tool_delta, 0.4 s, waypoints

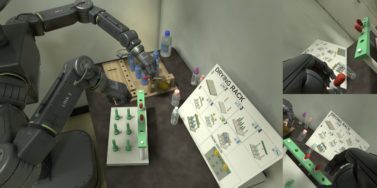R -84 590 491, 0 100 1, 99 0 15, 26, tips 13 20 105, 20 59 105, 6 59 105, -8 34 56, -18 33 50. L 33 714 744, 29 91 -29, -58 41 71, 12, tips 13 -24 104, 20 -51 105, 5 -46 105, -9 -34 51, -18 -34 46. Base. Camera 875, -1 75 67, 100 1 0

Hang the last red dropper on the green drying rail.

R503502501500500498499r500500500l501500500 L503515491505508463488t500495499i500501500m500501499r500500500l500501500 B500500500
